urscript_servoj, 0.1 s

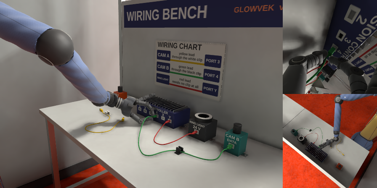R joints 54 53 -99 85 21 -63 69, 906 -560 49, 75 -51 -41, 57 21 79, 61, tips 0 -17 177, 15 127 155, -15 8 174. Torso joints 929. Base. Camera 87 -1428 518, 63 73 -28, 76 -65 1
servoj([0.9406, 0.9256, -1.7210, 1.4838, 0.3732, -1.0933, 1.1993])
rq_move(152)
set_thumb([0.000, -0.017, 0.177])
set_index([0.015, 0.127, 0.155])
set_middle([-0.015, 0.008, 0.174])
set_torso([0.929])
set_base([0.000, 0.000, 0.0000])

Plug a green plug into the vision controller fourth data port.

servoj([0.9326, 0.9162, -1.6854, 1.4642, 0.3243, -1.0750, 1.2170])
rq_move(170)
set_thumb([0.000, -0.016, 0.177])
set_middle([-0.015, -0.013, 0.164])
set_base([0.000, 0.000, 0.0002])
